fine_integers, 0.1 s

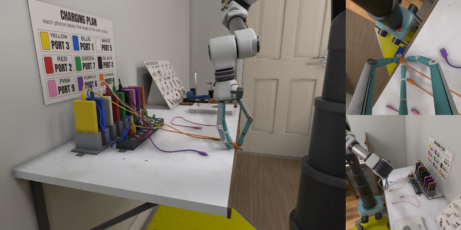R 241 -141 15, -16 0 -99, 99 0 -16, 22, tips 0 -18 201, 15 9 200, -15 9 199. Base. Camera 214 562 286, 30 -92 -25, -95 -30 -2
24089,-14086,1506,-21399,-21421,1710,2234,0,-1750,20063,1542,894,19963,-1510,860,19930,0,0,0

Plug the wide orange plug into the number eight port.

23880,-14104,1269,-21925,-21936,786,2244,0,-1850,19863,1556,891,19957,-1557,836,19925,-5,1,0
